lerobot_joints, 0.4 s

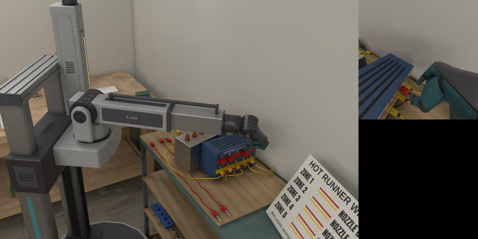R joints 6 89 185 39 -75 -46, 749 64 1011, -19 23 -95, 76 65 1, 10, tips 15 27 122, 15 70 123, 7 34 80, -9 30 74, -18 31 65. Torso joints 704. Base. Camera 555 -1292 1884, -8 87 -48, 99 10 1
{"j1.pos": 5.7, "j2.pos": 89.4, "j3.pos": 184.9, "j4.pos": 38.6, "j5.pos": -75.1, "j6.pos": -45.6, "grip.pos": 11, "thumb_x.pos": 15.1, "thumb_y.pos": 26.9, "thumb_z.pos": 121.8, "index_x.pos": 15.1, "index_y.pos": 70.4, "index_z.pos": 123.1, "middle_x.pos": 6.8, "middle_y.pos": 33.9, "middle_z.pos": 80.3, "ring_x.pos": -8.6, "ring_y.pos": 29.9, "ring_z.pos": 73.6, "little_x.pos": -18.0, "little_y.pos": 31.3, "little_z.pos": 64.9, "t1.pos": 703.6, "forward.pos": 0.0, "left.pos": 0.0, "turn_left.pos": 0.0}

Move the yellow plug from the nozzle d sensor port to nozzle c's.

{"j1.pos": 7.8, "j2.pos": 91.3, "j3.pos": 213.8, "j4.pos": 41.7, "j5.pos": -81.9, "j6.pos": -45.3, "grip.pos": 11, "thumb_x.pos": 15.1, "thumb_y.pos": 26.7, "thumb_z.pos": 121.9, "index_x.pos": 15.1, "index_y.pos": 68.9, "index_z.pos": 123.1, "middle_x.pos": 6.4, "middle_y.pos": 36.1, "middle_z.pos": 86.7, "ring_x.pos": -8.4, "ring_y.pos": 31.6, "ring_z.pos": 77.7, "little_x.pos": -18.0, "little_y.pos": 32.8, "little_z.pos": 70.7, "t1.pos": 703.6, "forward.pos": 0.0, "left.pos": 0.1, "turn_left.pos": 0.0}
